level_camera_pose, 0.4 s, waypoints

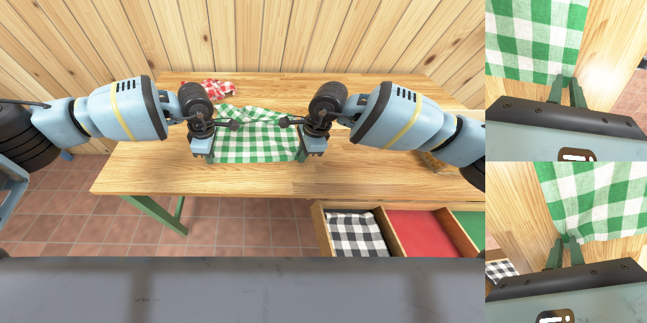R 194 433 325, 0 100 1, -2 -1 100, 15. L -107 433 319, 0 100 0, -9 0 -100, 15. Base. Head 0 55. Camera 1246, 0 82 57, 100 0 0
R549608331500600501498499600015 L473608330500600500491500400015 B500500500 E500500

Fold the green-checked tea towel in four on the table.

R549609331500600500498499600009 L473609330500600499491499400008
